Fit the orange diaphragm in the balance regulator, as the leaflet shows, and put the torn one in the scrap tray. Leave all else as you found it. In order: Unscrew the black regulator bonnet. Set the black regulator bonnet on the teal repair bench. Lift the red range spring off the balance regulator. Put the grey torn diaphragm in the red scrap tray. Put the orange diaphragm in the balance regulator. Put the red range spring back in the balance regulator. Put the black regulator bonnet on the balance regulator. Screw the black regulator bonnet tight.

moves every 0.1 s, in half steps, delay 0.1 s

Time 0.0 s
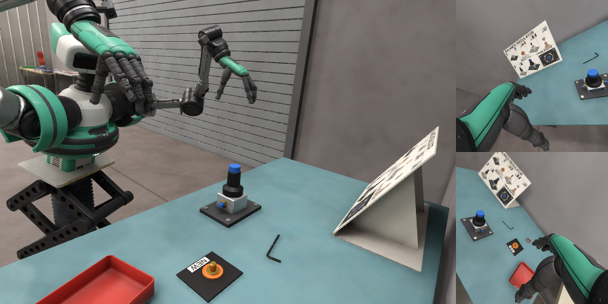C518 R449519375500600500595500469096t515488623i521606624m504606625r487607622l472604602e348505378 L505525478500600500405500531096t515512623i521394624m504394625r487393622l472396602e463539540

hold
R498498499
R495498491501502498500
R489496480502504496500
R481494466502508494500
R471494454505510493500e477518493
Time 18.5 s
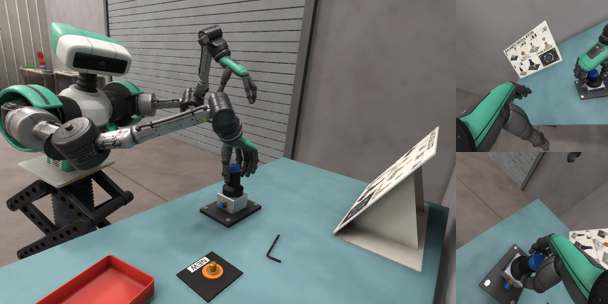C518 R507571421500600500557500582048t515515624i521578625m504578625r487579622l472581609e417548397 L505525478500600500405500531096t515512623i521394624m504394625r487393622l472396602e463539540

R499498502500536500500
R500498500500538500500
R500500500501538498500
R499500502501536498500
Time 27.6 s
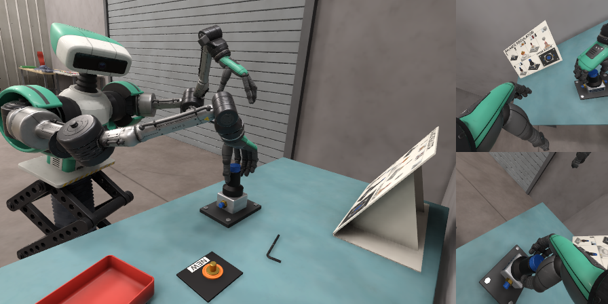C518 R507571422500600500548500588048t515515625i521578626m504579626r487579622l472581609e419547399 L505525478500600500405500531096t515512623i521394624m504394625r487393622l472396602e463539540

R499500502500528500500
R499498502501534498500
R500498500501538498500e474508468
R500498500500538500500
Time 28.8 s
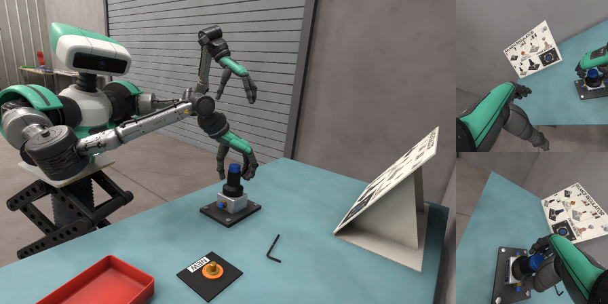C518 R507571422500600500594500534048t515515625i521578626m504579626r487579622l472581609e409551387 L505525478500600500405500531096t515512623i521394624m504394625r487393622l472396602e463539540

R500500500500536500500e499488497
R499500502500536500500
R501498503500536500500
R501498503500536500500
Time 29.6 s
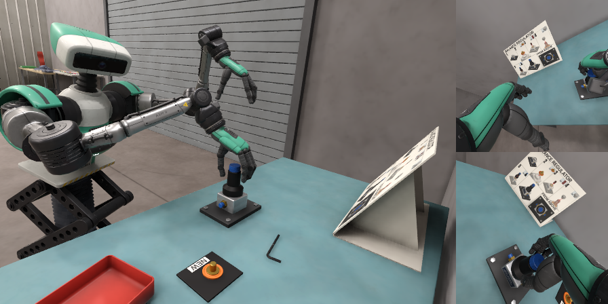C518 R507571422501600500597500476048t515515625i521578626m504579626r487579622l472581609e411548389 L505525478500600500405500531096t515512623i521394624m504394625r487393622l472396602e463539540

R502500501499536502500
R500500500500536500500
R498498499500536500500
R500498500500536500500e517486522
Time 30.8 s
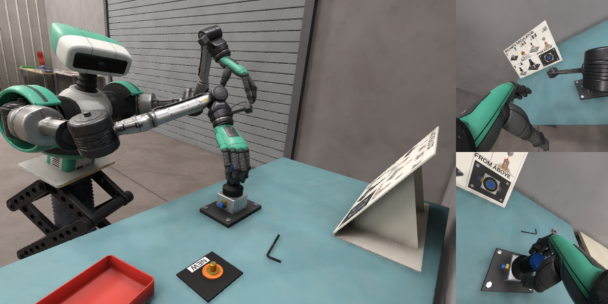C518 R508571422500600500548500412048t515515625i521578626m504579626r487579622l472581609e422543405 L505525478500600500405500531096t515512623i521394624m504394625r487393622l472396602e463539540

R500500500500524500500
R500500500498516499500
R498498499
hold
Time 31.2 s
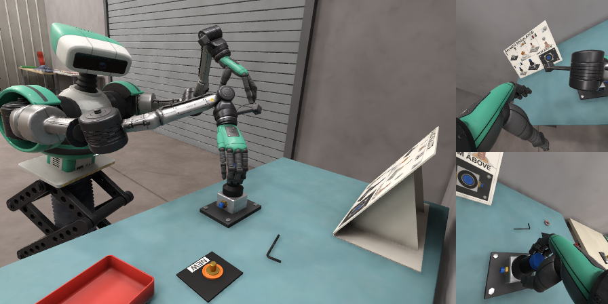C518 R508571422500600500530500405048t515515625i521578626m504579626r487579622l472581609e424543411 L505525478500600500405500531096t515512623i521394624m504394625r487393622l472396602e463539540

hold
Rt500506500i500494500m500494500r500494500l501495500
Rt500512500i500488500m500488500r500488500l501490500
Rt500506499i500497499m500498499r500494500l500494500
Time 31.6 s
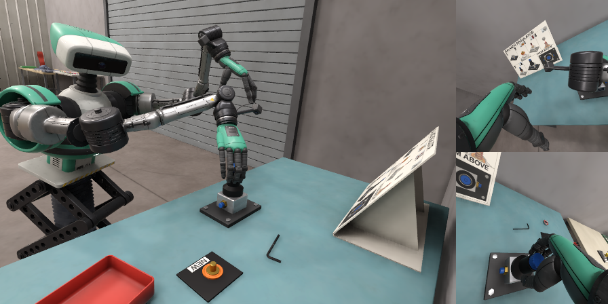C518 R508571422500600500529500404046t515516625i521577626m504577626r487578622l472580609e424543411 L505525478500600500405500531096t515512623i521394624m504394625r487393622l472396602e463539540

Rt501518496i500491498m500495498r500494500l500494500
Rt503528490i499485496m500493497
Rt504536485i499480494m500490497
R500498500500496500500t504533486i499480494
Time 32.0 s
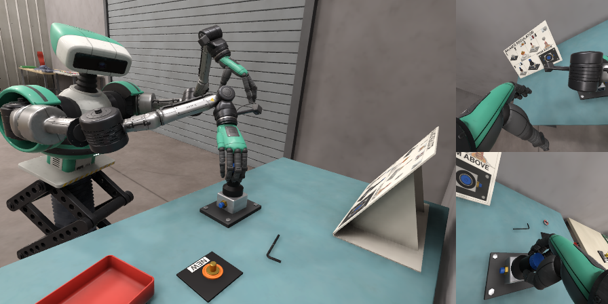C518 R508571422500600500530500404030t515526624i521571625m504571625r487568622l472571610e424543411 L505525478500600500405500531096t515512623i521394624m504394625r487393622l472396602e463539540

R500498500500488500500t503527490i499482495r500498500l500498500
R498498499502480501500t502522493i499484496m501491498
R498498499502470501500t502526491i500482496m501490498e485498468
R500498500500464500500t501523492i500484496m501491498
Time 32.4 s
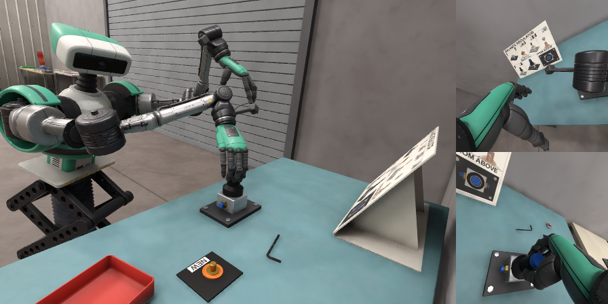C518 R508571422500600500537500407029t516528624i521571625m503571625r487566622l472569610e423543409 L505525478500600500405500531096t515512623i521394624m504394625r487393622l472396602e463539540

R500498500500464500500t500524492i500483496
R500498500500464500500t501527490i499483495m501491497
R500500500500462500500t500524492i499485496
R500500500502462501500m501492497
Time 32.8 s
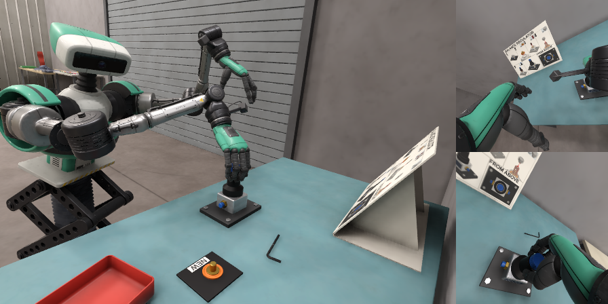C518 R508571422500600499564500423029t516527624i522570625m503571625r487566622l472568610e420544401 L505525478500600500405500531096t515512623i521394624m504394625r487393622l472396602e463539540

R500498500502464501500t501527490i499484495m501491497
R500500500501464498500t501528490
R499500502501464498500
R500498500500464500500
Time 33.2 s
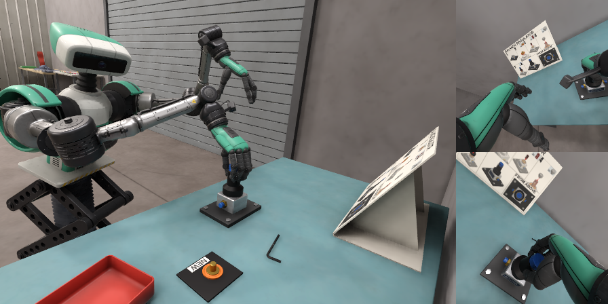C518 R507571422500600500582500443029t515527624i521570625m504571625r487566622l472568610e416546395 L505525478500600500405500531096t515512623i521394624m504394625r487393622l472396602e463539540

R500500500502462501500t501525491i499485496m501492497e483500478
R500500500502462501500t501521494i499488497m501493498
R500500500500464500500t502524492i499486496m501492497
R500500500500464500500t502528490i499484496m501491497
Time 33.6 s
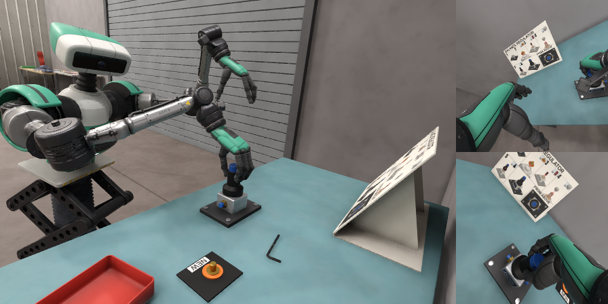C518 R507571422500600500595500468029t515526624i521570625m504571625r487566622l472568610e412547390 L505525478500600500405500531096t515512623i521394624m504394625r487393622l472396602e463539540

R500500500500464500500t502525491i499486496
R499500502501464498500t502530489i499483495m501490497
R499500502503464499500t503532488i499482495
R502500501502462501500
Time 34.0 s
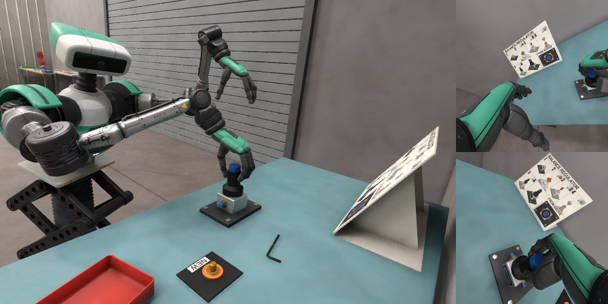C518 R507571422500600500600500491029t515526624i521570625m504571625r487566622l472568610e410548388 L505525478500600500405500531096t515512623i521394624m504394625r487393622l472396602e463539540

R502500501500462500500t502529490i499484496
R501500503500464500500
R499500502500464500500
R499500502500462500500t502528490i499485496m501491497
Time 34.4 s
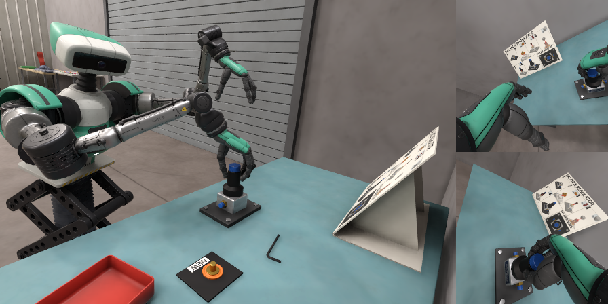C518 R507571422500600500598500522029t515526624i521569625m504570625r487566622l472568610e409550387 L505525478500600500405500531096t515512623i521394624m504394625r487393622l472396602e463539540

R501500503500462500500t502526491i499486496
R501500503500464500500t502525491i499487496m500492497
R501498503500464500500t501524492
R499498502502462501500e513492512
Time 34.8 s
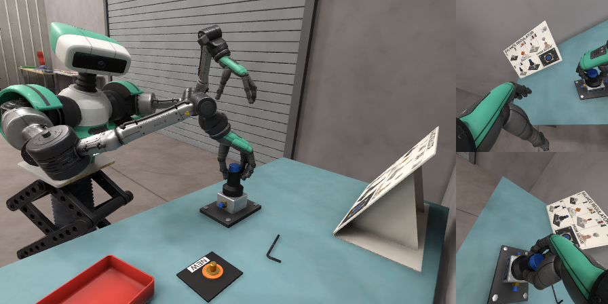C518 R507571422500600500589500545029t515526624i521569625m504570625r487566622l472568610e410551388 L505525478500600500405500531096t515512623i521394624m504394625r487393622l472396602e463539540

R499498502502462501500t501527490i500485496m501492497
R500498504500464500500t502529489m501491497
R500496504500464500500t502530489i499484496
R500496504500462500500t502531488i499484495
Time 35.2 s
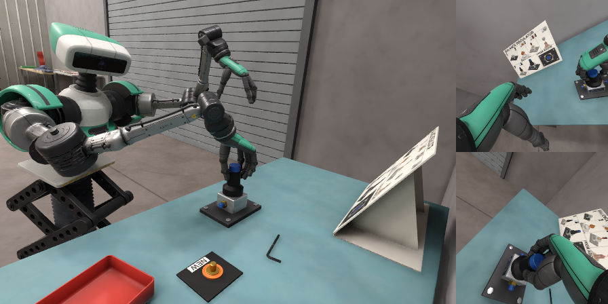C518 R506571421500600500571500570029t515526624i522569625m504570625r487566622l472568610e413550391 L505525478500600500405500531096t515512623i521394624m504394625r487393622l472396602e463539540

R500496504500462500500
R500496504500466500500t502530489
R500496504499474502500
R500496504499484502500
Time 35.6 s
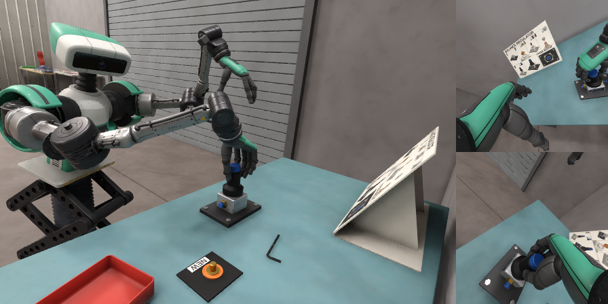C518 R506571421500600500551500586029t516526624i522569625m504570625r487566622l472568610e417548397 L505525478500600500405500531096t515512623i521394624m504394625r487393622l472396602e463539540

Rt501528490i499486496
R500496506500498500500t501527490m501492497
Rt500526491
Ri499487496
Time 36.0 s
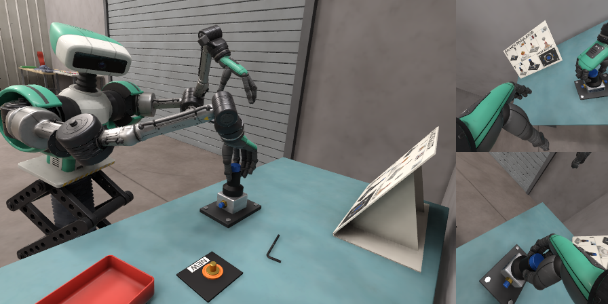C518 R506571421500600500547500588029t516526624i522569625m504570625r487566622l472568610e419546399 L505525478500600500405500531096t515512623i521394624m504394625r487393622l472396602e463539540

R499498502
hold
hold
hold
R500500500500500500500
hold
hold
hold
R500500500500500500500
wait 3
Rt500520494i499488497m501493497
